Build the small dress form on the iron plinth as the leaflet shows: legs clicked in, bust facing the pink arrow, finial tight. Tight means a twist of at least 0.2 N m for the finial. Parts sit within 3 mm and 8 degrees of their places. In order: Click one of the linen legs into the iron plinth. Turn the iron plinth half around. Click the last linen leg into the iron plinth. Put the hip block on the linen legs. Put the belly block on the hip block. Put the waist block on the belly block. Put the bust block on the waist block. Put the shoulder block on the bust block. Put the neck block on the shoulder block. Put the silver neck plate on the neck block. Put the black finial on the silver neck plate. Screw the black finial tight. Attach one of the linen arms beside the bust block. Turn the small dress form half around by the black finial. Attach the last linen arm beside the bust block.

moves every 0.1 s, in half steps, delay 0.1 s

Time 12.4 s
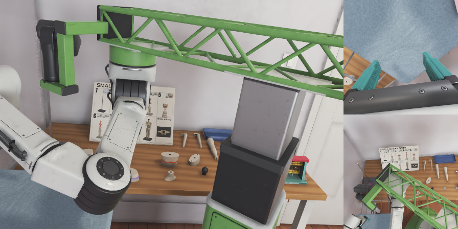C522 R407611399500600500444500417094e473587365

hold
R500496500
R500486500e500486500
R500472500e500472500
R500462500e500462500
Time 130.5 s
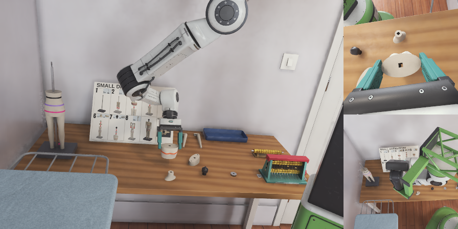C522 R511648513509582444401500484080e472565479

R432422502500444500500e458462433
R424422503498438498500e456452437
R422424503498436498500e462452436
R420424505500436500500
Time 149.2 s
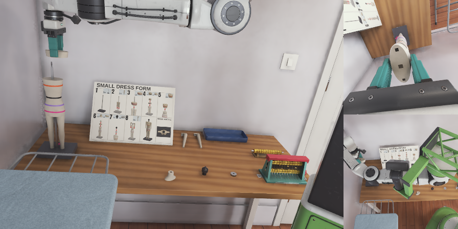C522 R391561520501600500503500400044e446506459

R486510499
hold
R500500500
hold
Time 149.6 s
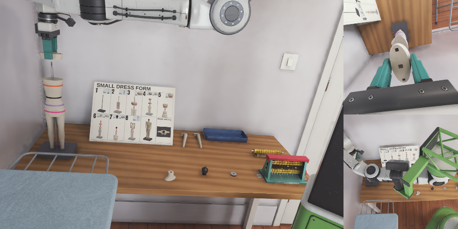C522 R386563520500600500506500400044e446507463

hold
R502504500
R504508500
R504510500
R502510500
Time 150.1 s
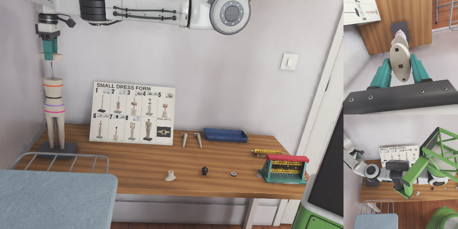C522 R387564520500600500506500400044e446508462

R500510500
R500510500
R500508500
R500506500
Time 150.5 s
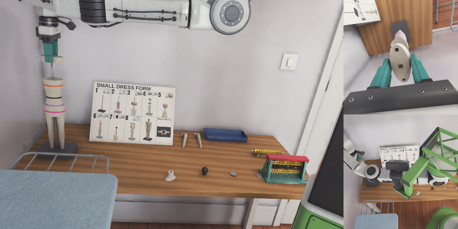C522 R387566520500600500506500400044e446509462

hold
R500500500
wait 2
R502504500
R502508500
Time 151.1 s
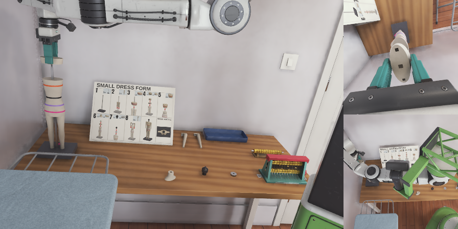C522 R387567520500600500506500400044e446510463

R500514500
R500522500
R502532500
R502538500
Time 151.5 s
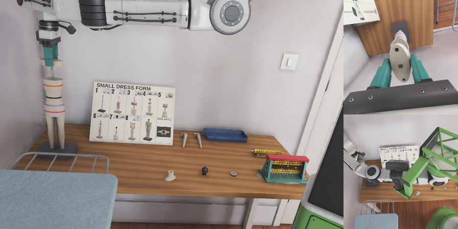C522 R387571520500600500506500400044e446511463

R502544500
R502546500
R502538500
R502528500
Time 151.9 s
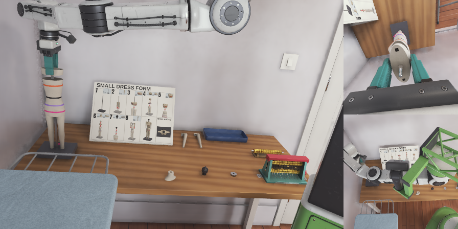C522 R386580520500600500506500400044e447516463

R504518500
R502508500
hold
hold
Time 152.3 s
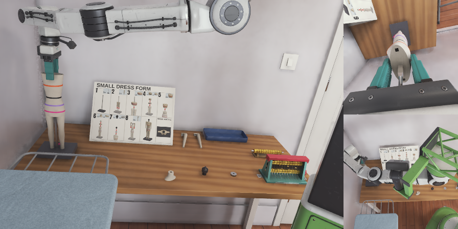C522 R386584520500600500506500400044e447518464

R500500500
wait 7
R500500500500500500525
hold
hold
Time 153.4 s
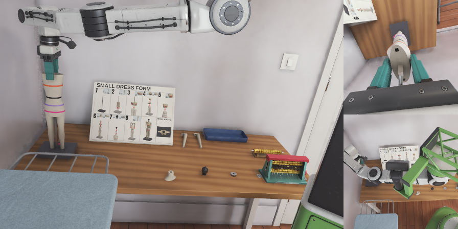C522 R386584520500600500506500400044e447518464

hold
hold
hold
hold
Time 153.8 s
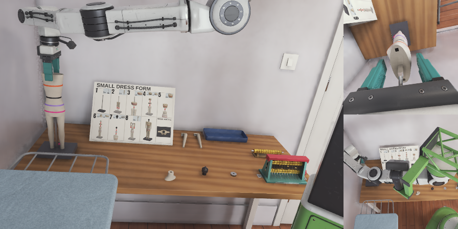C522 R386584520500600500506500400068e447518464

R502494500
R504488500
R502476500
R500464500
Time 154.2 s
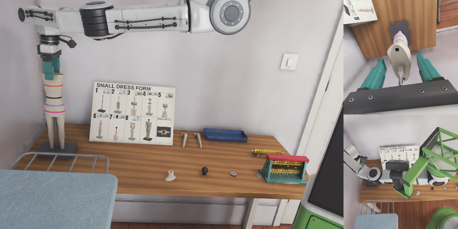C522 R387582520500600500506500400069e447518464

R502450500
R506442500500500500481
R522446495
R542456491
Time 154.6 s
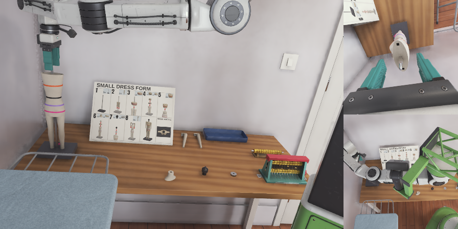C522 R388571520499600500506500400069e446514462

R567470484500498498500e504494432
R593482478500496498500e507500419
R610492473500496498500
R620498472500496498500
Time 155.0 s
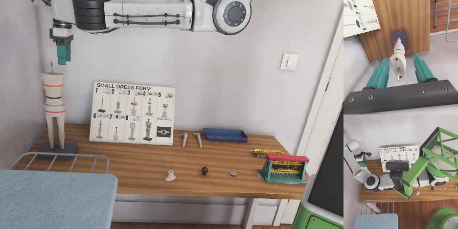C522 R401566517499600500507500400054e447512448

R622504472500496498500
R620512472500494498500e520522439
R613526475500492498500e521526449
R605544479500490498500e522540461
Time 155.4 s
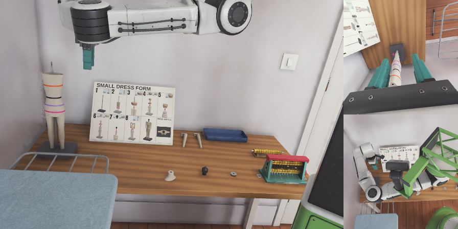C522 R426567511499600500511500401050e451517433

R597566484500488498500e524554466
R589584486500484498500e524558474
R583594489500484498500
R579598489500484498500
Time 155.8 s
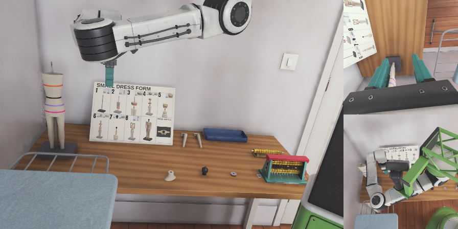C522 R449583506499600500521500402050e456527425

R579598489500484498500
R579596489500482498500e537566486
R579596489500482500500e539562487
R579594487500484500500e543562487
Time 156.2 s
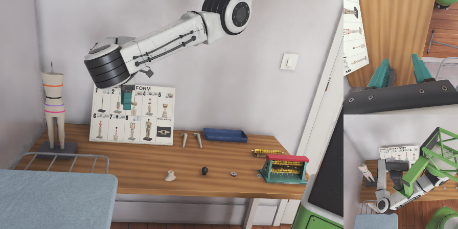C522 R466604504500600500534500406050e464542422

R583592485500484500500e547562485
R585588480500484500500e549556483
R589584476500486500500e551550481
R590578472500486500500e553544479
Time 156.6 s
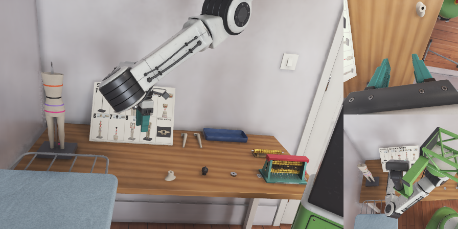C522 R484624500500600500545500410050e473555419

R594576470500486500500e553540479
R594576468500488500500
R588570470500488500500
R576560473500488498500
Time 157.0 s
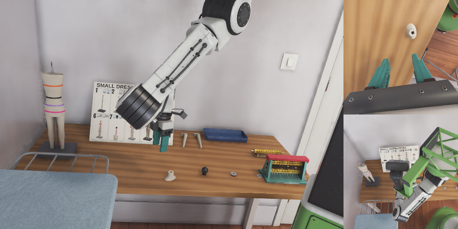C522 R504640494499600500553500415050e485564415

R559546480500492498500
R541530485500496500500
R524516492500498500500
hold
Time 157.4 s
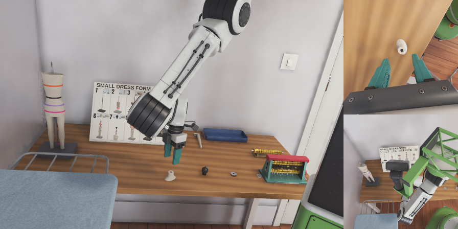C522 R515649490500600500557500418050e492568413

hold
R500500500500498500500
R500508500500496500500
R500520500500492500500
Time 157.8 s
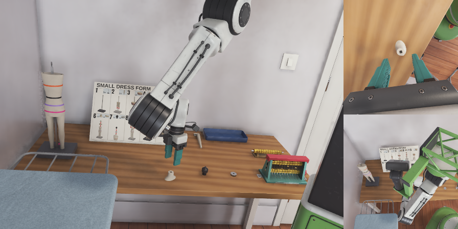C522 R515650490500600500559500419050e493569413

R500536500500490500500
R500550500500492500500
R500554500500494500500
R500550500
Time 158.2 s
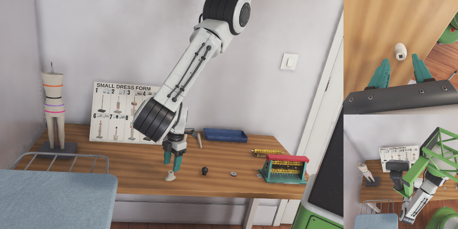C522 R515659490500600500563500423050e496571414

R500540500
R500528500
R500516500
R500508500
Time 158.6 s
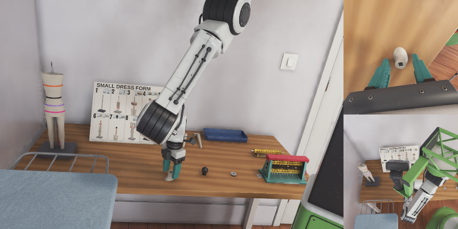C522 R515667490500600500564500423050e498574416

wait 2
R500500500500500500460
R500500500500500500460
R500500500500500500460
hold
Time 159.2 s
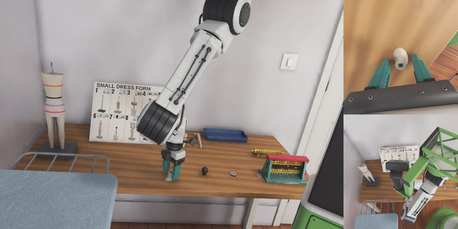C522 R515667490500600500564500423050e498574416

R500498500500500500460
hold
hold
hold
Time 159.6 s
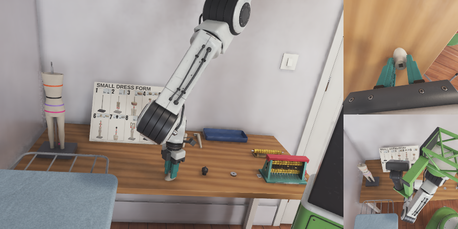C522 R515667490500600500564500423027e498574416

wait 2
R500490500
R500476500
R496458500
R488442503500502500500
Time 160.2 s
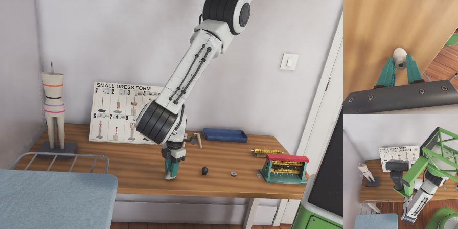C522 R515665490500600500564500423027e497573415

R470428508500504500500
R455420511498508500500
R435418514498510500500
R417420519500512500500e448462505
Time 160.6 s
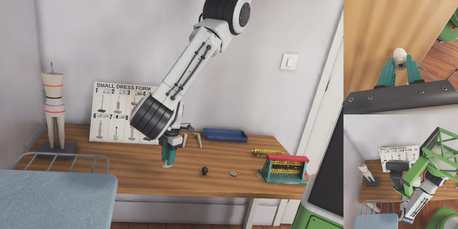C522 R509650491500600500562500421027e493569413

R407422522500514500500
R405424522500514500500
R405424522500514500500
R403422524500514500500
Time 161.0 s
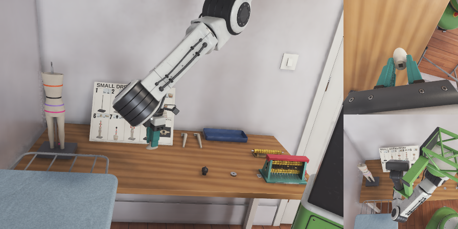C522 R493635495500600500555500416027e482561414

R403422524500514500500e443448520
R403422522500514500500
R405422522500514500500
R405422524502514500500
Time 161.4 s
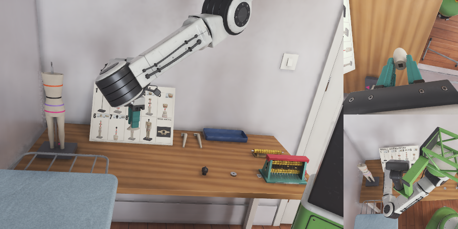C522 R470617500500600499545499410027e470550418

R405424524502514502500e456442525
R405424522500514502500
R405422522500514502500
R405422522500514500500
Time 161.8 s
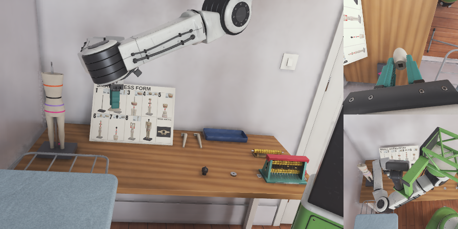C522 R450600505500600500535500406027e461538424

R405422522500514500500e466440532
R405422522500514500500
R405422522500514502500
R407424522500514502500
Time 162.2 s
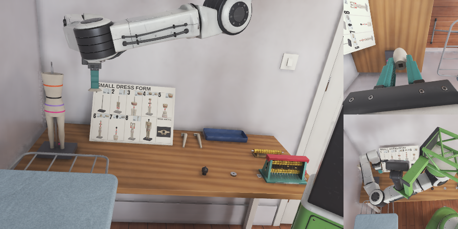C522 R429583510501600500525500403027e453526431

R405424520500514502500
R405426520500514500500e478438558
R405438522500512502500
R407452522500510502500
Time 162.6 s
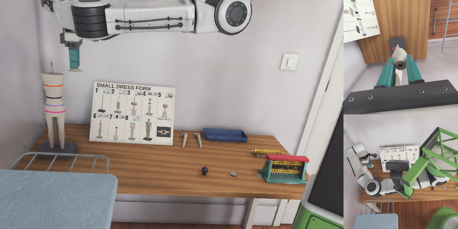C522 R409567515501600500514500401027e448514443

R417472519500510502500
R429486517500508502500
R449498511
R466504506
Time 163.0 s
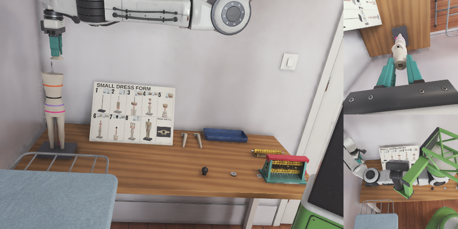C522 R393560519501600500507500400027e446507458

R482504503
hold
hold
R502500498
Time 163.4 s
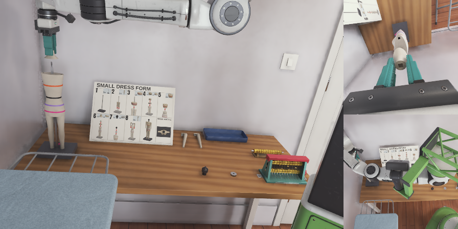C522 R386560520500600500507500400027e446506463

R502502498
R502504498500502500500
R504508498
R504510498
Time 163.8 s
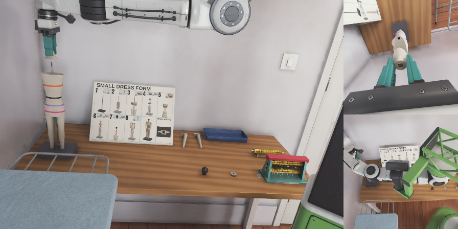C522 R386560520500600500506500400027e446507463

R502512498
R502512500
R502510500
R500508500
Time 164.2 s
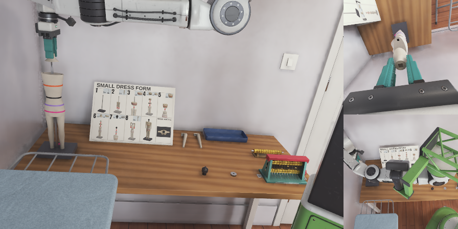C522 R387563519500600500506500400027e446508462

R500508500
R500500500
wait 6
R500502500
R500504500
R500506500
hold
hold
hold
hold
hold
R502506500
R502506498
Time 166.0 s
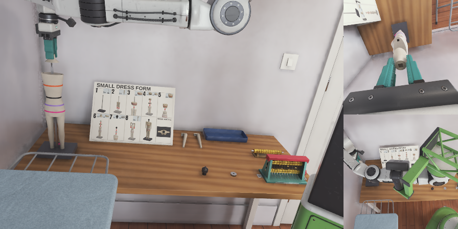C522 R387563520500600500506500400027e446509462

R500506498
hold
R498508498498500500500
hold
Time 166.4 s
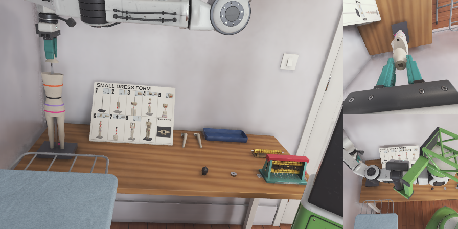C522 R387563520500600500506500400027e446509462

R496506500
hold
R500504502
R504500500
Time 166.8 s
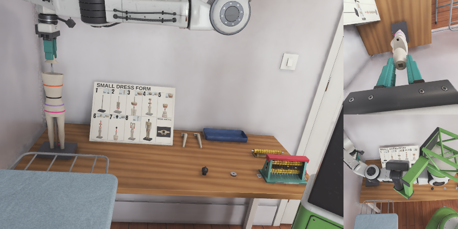C522 R386564519500600500506500400027e446509463

R502502500
R500506500
R500506500
R500508500
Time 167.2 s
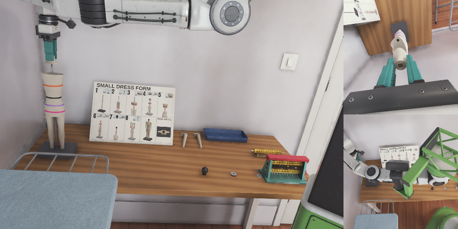C522 R387565520500600500506500400027e446510462

R502508500
R502506500
R500506498
R500508500
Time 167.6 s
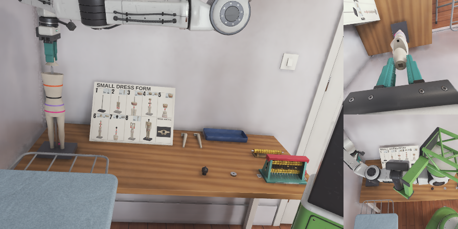C522 R387567520500600500506500400027e446510462

R502508500
R502506500
R500506500
R500508500
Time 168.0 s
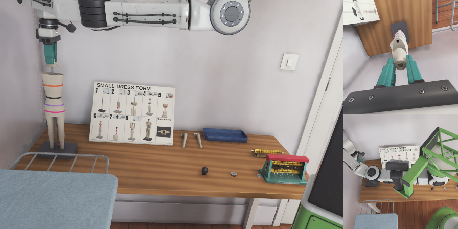C522 R387568519500600500506500400027e446511462

R500508500
R502506500
R502506500
R502506500500500500500
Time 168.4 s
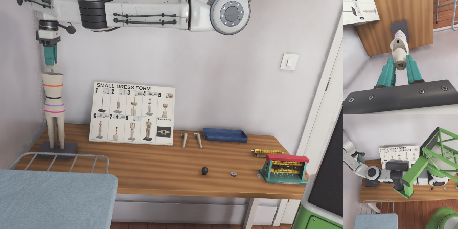C522 R386570520499600500506500400027e446512462

R500506500
R500504500500500500500
R500504500
R500504500500500502500
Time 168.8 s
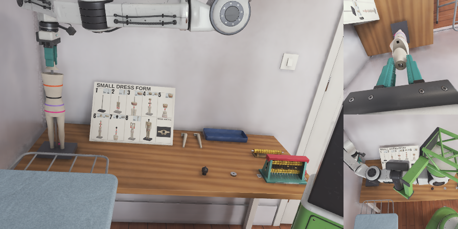C522 R386571520499600500506500400027e446513462

R500504498
R500506498
R500508500
R502508500
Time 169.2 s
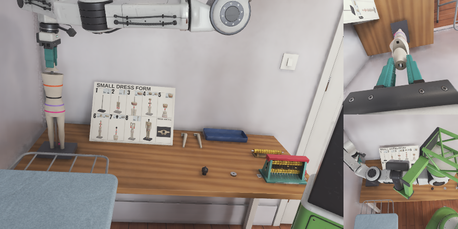C522 R386572520498600500506500400027e446514462

R502506500
R500506500
R500508500
R500506500
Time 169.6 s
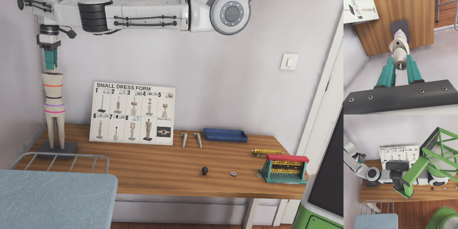C522 R386574520498600500506500400027e447514462

R500506500
R500506500
R500506500
R500506500
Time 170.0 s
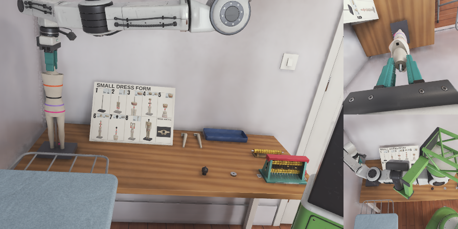C522 R386575520498600500506500400027e447515462

R500508500
R502510500
hold
R502508500500500498500
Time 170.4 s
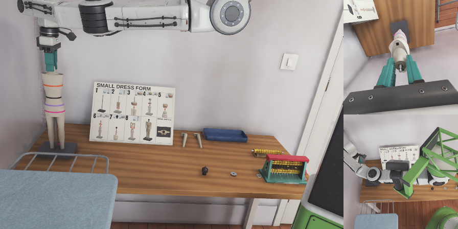C522 R386575520498600500506500400027e447515462

hold
hold
hold
R500500500500500500500
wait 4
R500496500
R500490500
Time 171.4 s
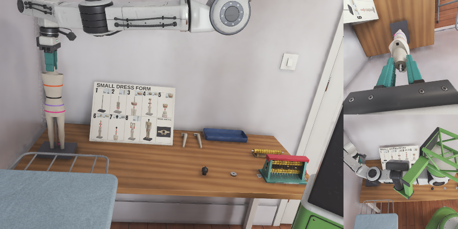C522 R386575520499600500506500400027e447515463

R500488500
R500490500
R500500500
R500508500
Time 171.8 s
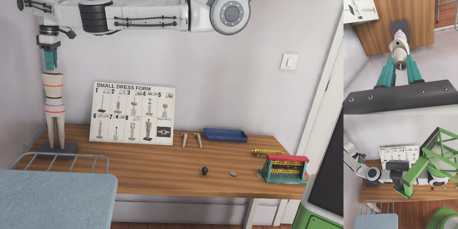C522 R386574520499600500506500400027e447515463

R500512500
R500508500
R500504500
hold
